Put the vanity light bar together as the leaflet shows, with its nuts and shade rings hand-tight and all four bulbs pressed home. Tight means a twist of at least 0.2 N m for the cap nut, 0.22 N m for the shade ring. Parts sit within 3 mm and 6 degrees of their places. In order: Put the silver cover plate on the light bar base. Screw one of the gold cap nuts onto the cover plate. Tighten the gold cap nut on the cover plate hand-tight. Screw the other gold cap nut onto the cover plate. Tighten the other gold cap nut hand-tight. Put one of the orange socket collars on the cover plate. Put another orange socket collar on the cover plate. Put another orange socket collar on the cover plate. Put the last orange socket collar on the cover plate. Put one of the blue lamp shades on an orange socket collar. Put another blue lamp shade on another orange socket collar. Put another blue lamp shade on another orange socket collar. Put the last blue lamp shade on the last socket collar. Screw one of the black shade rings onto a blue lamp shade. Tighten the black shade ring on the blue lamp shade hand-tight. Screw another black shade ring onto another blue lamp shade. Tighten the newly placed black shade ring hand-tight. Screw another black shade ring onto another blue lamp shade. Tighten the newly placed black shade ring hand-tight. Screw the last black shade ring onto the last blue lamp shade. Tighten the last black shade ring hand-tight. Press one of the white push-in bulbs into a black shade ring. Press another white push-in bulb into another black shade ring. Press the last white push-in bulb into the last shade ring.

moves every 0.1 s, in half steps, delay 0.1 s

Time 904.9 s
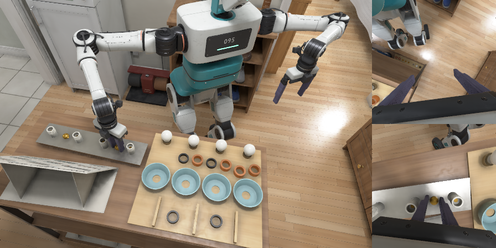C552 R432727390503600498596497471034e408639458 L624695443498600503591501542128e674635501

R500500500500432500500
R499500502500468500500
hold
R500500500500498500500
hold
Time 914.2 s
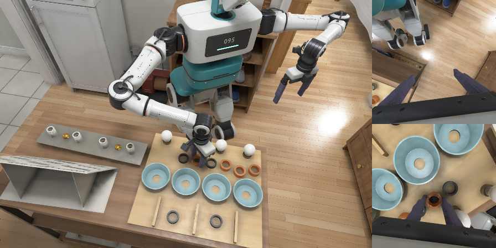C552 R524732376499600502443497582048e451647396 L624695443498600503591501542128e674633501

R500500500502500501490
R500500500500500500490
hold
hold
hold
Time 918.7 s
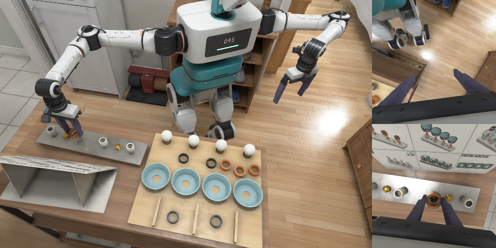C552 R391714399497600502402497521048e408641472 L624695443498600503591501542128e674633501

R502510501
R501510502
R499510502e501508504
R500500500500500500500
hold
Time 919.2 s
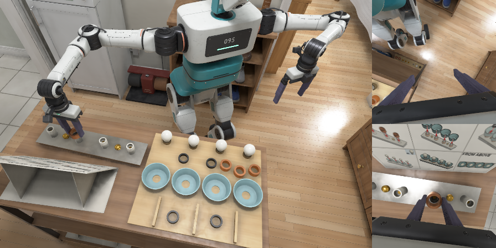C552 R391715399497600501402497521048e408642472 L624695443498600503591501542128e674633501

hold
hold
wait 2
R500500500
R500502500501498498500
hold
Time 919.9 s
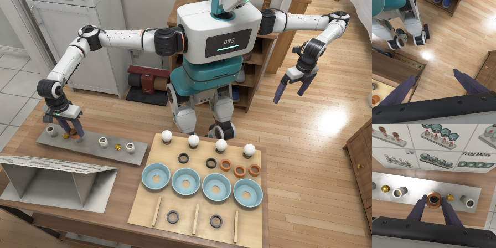C552 R391716400498600501402497521048e408642472 L624695443498600503591501542128e674633501

R500500500500500500500
hold
R498500499
hold
hold
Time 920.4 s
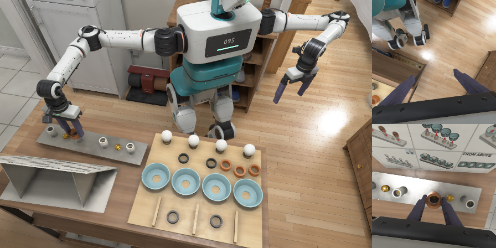C552 R391716399498600501402497521048e408642472 L624695443498600503591501542128e674633501

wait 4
R499502502
hold
R500504500
R500508500
R500510500
R500508500
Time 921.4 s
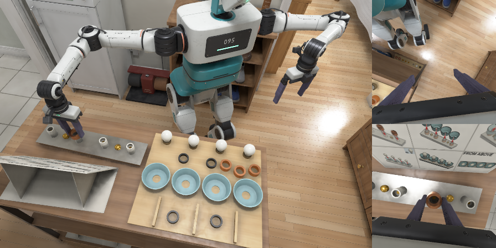C552 R391717400498600501402497521048e408642472 L624695443498600503591501542128e674633501

R500506500
hold
hold
hold
R500514500
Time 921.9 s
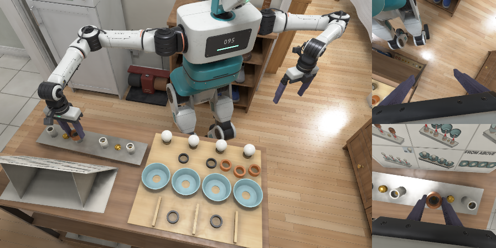C552 R391719400498600501402497521048e408642472 L624695443498600503591501542128e674633501

R500528500
R502530501
R502526501
R502520501
R500512500
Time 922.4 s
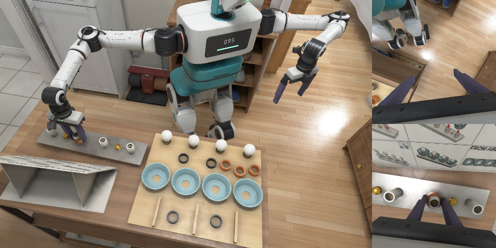C552 R391726400498600501402497521048e408643471 L624695443498600503591501542128e674633501

R500504500
hold
hold
R500502500501500498514
hold
R500504500
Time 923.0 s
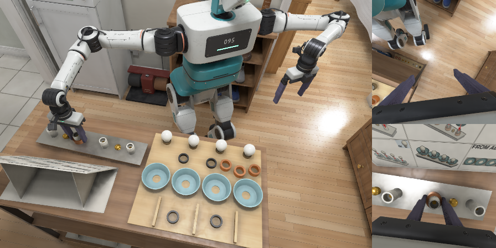C552 R391726400498600502402498521048e408643471 L624695443498600503591501542128e674633501

hold
hold
hold
hold
R500474500
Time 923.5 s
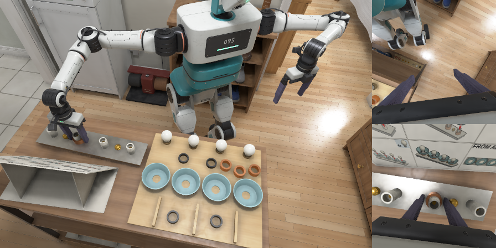C552 R391727400498600502402498521062e408643471 L624695443498600503591501542128e674633501

R502444501
R506420502
R512408501500502500500e500492506
R528412497500504500500e499496502
R548426492500504500500e499494498
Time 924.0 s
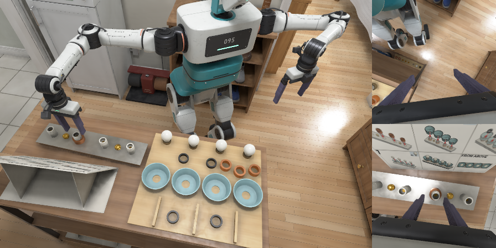C552 R394706399498600501403498522062e408640473 L624694443498600503591501542128e674633501

R571456488502504501500e498496491
R591484484502506501500e499500487
R600500482501506498500
R604506482501508498500
R604506482501508498500
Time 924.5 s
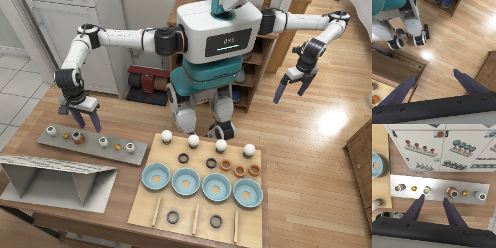C552 R419700395498600501404497528062e408639469 L624695443498600503591501542128e674633501

R604506482501506498500e498500458
R606506480501508498500e501504449
R607506478501508498500e503502439
R606504480501508498500e507500434
R606502482501508498500
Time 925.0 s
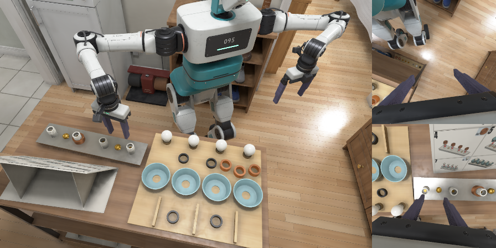C552 R445702390498600502406497534062e408639458 L624695443498600503591501542128e674633501

R605502484498506499500
R605502484498506499500
R605502484501508498500
R605502484501508498500
R605506484501508498500
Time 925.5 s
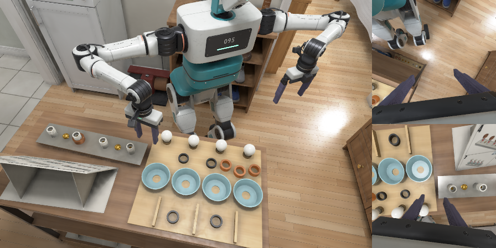C552 R478702385498600502409497541062e416639430 L624695443498600503591501542128e674633501

R606508482501508498500
R606506482501508498500e562498413
R605506484498508499500e569494419
R604504482498506499500
R605504478501506498500
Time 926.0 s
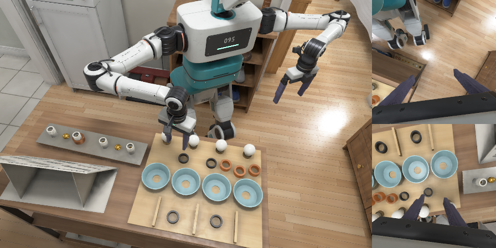C552 R507704380498600502412497548062e435639406 L624695443498600503591501542128e674633501

R605504478501508498500
R604504480499508498500
R603506483498508499500e590496455 Le500502500
R603506485498508499500
R603506483499506498500
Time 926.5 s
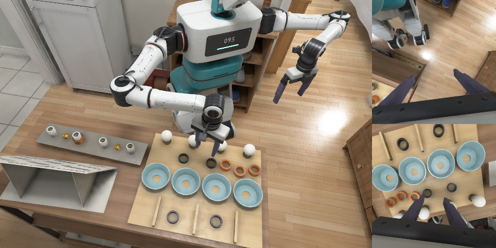C552 R536706374498600503416497555062e461639392 L624695443498600503591501542128e674633501

R604506482499506498500
R604506480498508499500
R604508480498508499500
R604510480499506498500
R602512481499506498500
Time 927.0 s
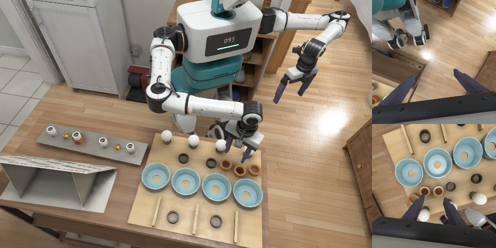C552 R563707370498600503420497560062e485640388 L624695443498600503591501542128e674633501

R596514481498506499500
R585514485498506499500
R558514490499504498500
R531514493499502498500
R512510495
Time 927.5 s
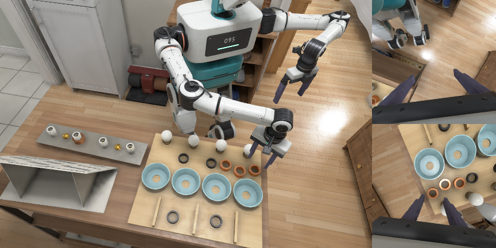C552 R585711366498600503423497564062e512642393 L624695443498600503591501542128e674633501

hold
hold
R498498499
hold
hold
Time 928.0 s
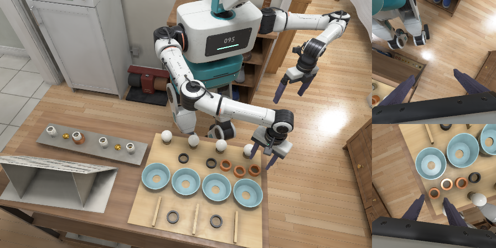C552 R585712366499600502423498564062e512642393 L624695443498600503591501542128e674633501

hold
R501520498
R501542498
R500562500
R500570500
R500562500
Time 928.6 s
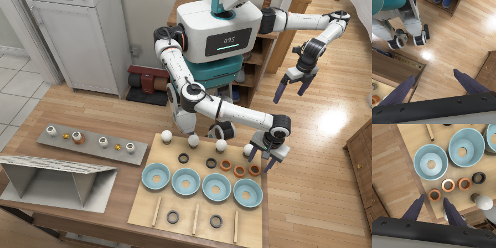C552 R585722366499600503423497564062e513648394 L624695443498600503591501542128e674633501

R500544500
R500526500
R500514500500500500460
R500508500500500500460
R500504500500500500460
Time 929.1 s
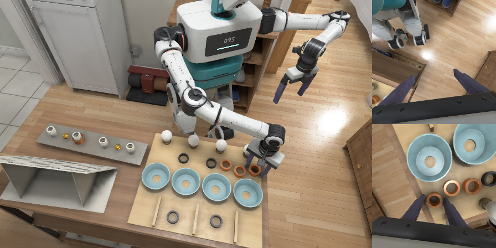C552 R585731365499600503423497564062e514651395 L624695443498600503591501542128e674633501

hold
R500500500500500500460
R500500500500500500490
R500500500500500500490
R500500500500500500490
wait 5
R498476501
R496454501
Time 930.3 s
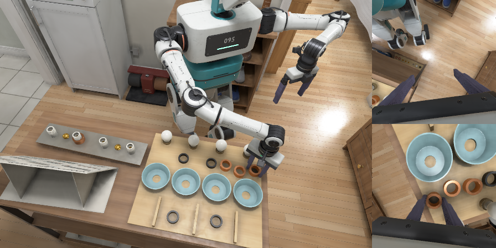C552 R585731366499600503423497564049e513651394 L624695443498600503591501542128e674633501

R498464501
hold
R500500500
hold
R496494501
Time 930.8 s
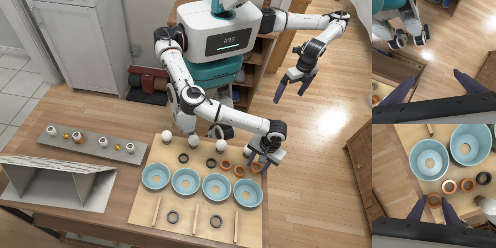C552 R585725366499600503423497564049e513648394 L624695443498600503591501542128e674633501

R478470505
R454446511500498500500
R426452514500494500500
R407474515502494501500
R397490517501494502500
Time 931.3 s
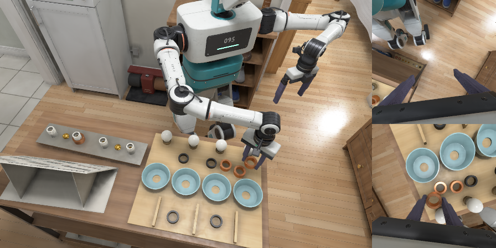C552 R572716368499600502421499562049e494644389 L624695443498600503591501542128e674633501

R394496520501492502500
R391496521501492502500
R390496519502494501500
R392498517502494501500
R394500518503494503500
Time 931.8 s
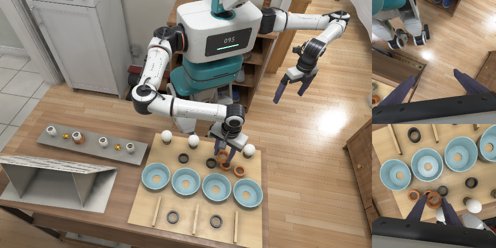C552 R546714373499600501418499557049e469644390 L624695443498600503591501542128e674633501

R396498520501494502500
R396496520502494501500
R392494517502492501500
R388496516501492502500
R390498519501494502500
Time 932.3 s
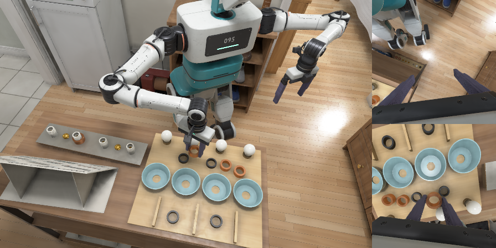C552 R513713379499600502414498551049e437642405 L624695443498600503591501542128e674633501

R394498520501494502500
R397496521500494500500
R397496521500494500500
R396498520501494502500
R396500518501494502500
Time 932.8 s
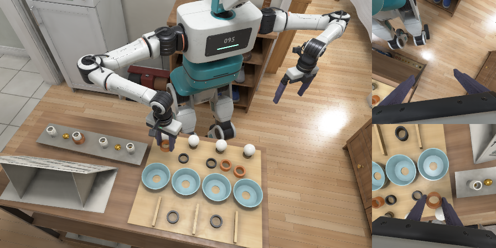C552 R484713384499600501411498546049e417640429 L624695443498600503591501542128e674633501

R398498517502494501500e458494588
R398496519500494500500e467500588
R398494519499494502500e474500586
R398492517499494502500e481498582
R395494516501494502500
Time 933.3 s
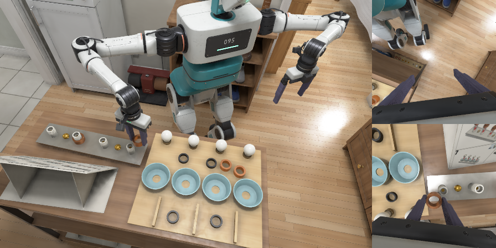C552 R455712390499600501409498540049e408638454 L624694442498600502591501542128e674633501

R392498517502494501500
R395498516500492500500
R397496517499492502500e499498553
R397496515499494502500e500506539
R395498514499494502500
